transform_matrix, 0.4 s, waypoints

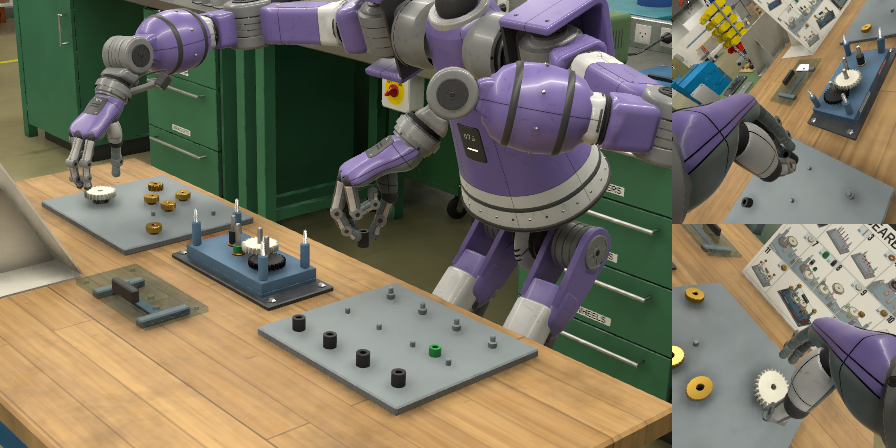R 551 -403 62, 2 0 -100, 94 35 1, 67, tips 15 5 125, 24 87 126, 7 88 126, -10 40 66. L 479 226 131, 3 -1 -100, -84 53 -3, 8, tips 15 -34 124, 24 -57 125, 6 -58 125, -10 -43 55. Base. Camera 1408 1311 662, -59 -73 -34, -78 63 1
right matrix: -0.352 0.936 0.015 0.551 0.936 0.352 -0.001 -0.403 -0.006 0.014 -1.000 0.062; gripper: 0.067; thumb: 0.015 0.005 0.125; index: 0.024 0.087 0.126; middle: 0.007 0.088 0.126; ring: -0.010 0.040 0.066
left matrix: -0.535 -0.844 0.032 0.479 -0.845 0.535 -0.014 0.226 -0.006 -0.034 -0.999 0.131; gripper: 0.008; thumb: 0.015 -0.034 0.124; index: 0.024 -0.057 0.125; middle: 0.006 -0.058 0.125; ring: -0.010 -0.043 0.055
base: 0.000 0.000 0.000

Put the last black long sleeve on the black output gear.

right matrix: -0.352 0.936 0.015 0.551 0.936 0.352 0.000 -0.403 -0.006 0.014 -1.000 0.062; thumb: 0.015 0.006 0.125; ring: -0.010 0.040 0.065
left matrix: -0.078 -0.996 0.035 0.514 -0.997 0.078 0.000 0.073 -0.003 -0.035 -0.999 0.133; gripper: 0.000; thumb: 0.016 -0.042 0.122; index: 0.023 -0.052 0.124; middle: 0.006 -0.055 0.124; ring: -0.010 -0.042 0.056
